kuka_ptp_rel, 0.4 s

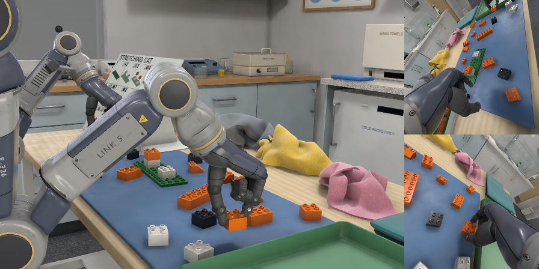R joints -17 12 34 120 0 -94 -11, 438 -270 57, 0 0 -100, 99 -13 0, 10, tips 15 28 125, 16 63 126, 7 44 64, -10 41 57, -21 41 52. L joints 42 24 -15 111 48 -115 -49, 406 261 89, 0 0 -100, -64 77 0, 27, tips 15 -18 124, 15 -76 125, 6 -44 75, -10 -40 66, -22 -40 60. Torso joints 534. Base. Camera 44 -829 338, 50 84 -22, 86 -51 2

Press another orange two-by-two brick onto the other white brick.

R: PTP_REL {A1 -8.50, A2 2.49, A3 -7.36, A4 0.19, A5 -9.03, A6 -2.33, A7 11.29}
R: GRIP(0.0)
R: SET_middle({middle_x 0.0, middle_y 1.0, middle_z -0.5})
R: SET_ring({ring_x 0.0, ring_y 1.0, ring_z -1.2})
R: SET_little({little_x 0.2, little_y 0.6, little_z -1.0})
L: GRIP(27.0)
